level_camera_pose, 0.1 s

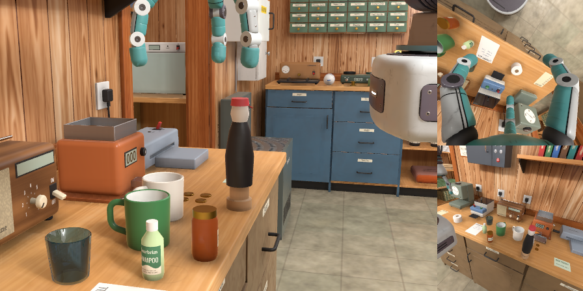R -16 10 498, 0 100 0, -26 0 -97, 105, tips 0 -59 124, 51 30 124, -51 30 124. Camera 1194, 0 20 98, 100 0 0
R496502374500600500474500403105t500500500i500500500m500500500

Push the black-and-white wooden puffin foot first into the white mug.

R497504386500600500468500405090t500507499i491495499m509495499
